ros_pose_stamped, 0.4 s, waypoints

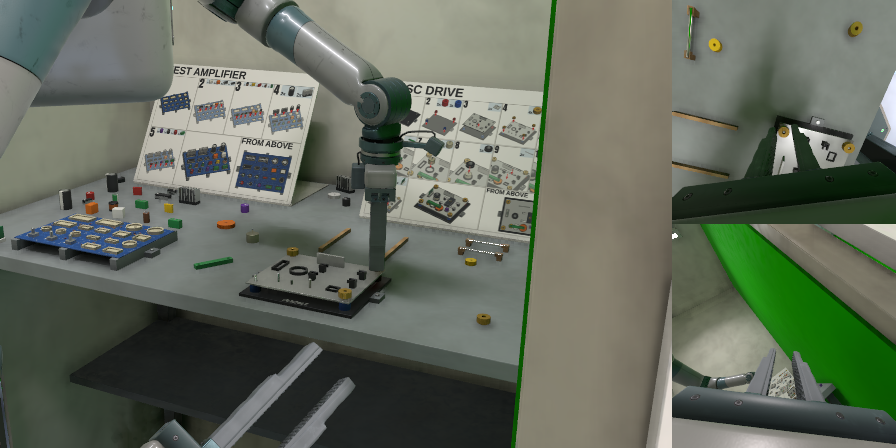R 221 -215 169, 81 36 46, 59 -43 -69, 30. L 500 338 43, -1 0 -100, -36 -93 0, 28. Base. Camera 23 -802 512, 32 89 -31, 94 -33 1
right_pose: {position: {x: 0.2208, y: -0.2150, z: 0.1693}, orientation: {x: -0.505, y: 0.120, z: -0.678, w: 0.521}}
right_gripper: {position: 0.0302}
left_pose: {position: {x: 0.4997, y: 0.3379, z: 0.0434}, orientation: {x: -0.983, y: 0.184, z: 0.005, w: 0.002}}
left_gripper: {position: 0.0278}
base: {forward: 0.0000, left: 0.0000, turn_left: 0.000}

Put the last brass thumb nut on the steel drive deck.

right_pose: {position: {x: 0.2207, y: -0.2148, z: 0.1694}, orientation: {x: -0.505, y: 0.120, z: -0.678, w: 0.521}}
left_pose: {position: {x: 0.5053, y: 0.3267, z: 0.0745}, orientation: {x: -0.990, y: 0.138, z: 0.005, w: 0.001}}
base: {forward: -0.0001, left: 0.0001, turn_left: 0.000}
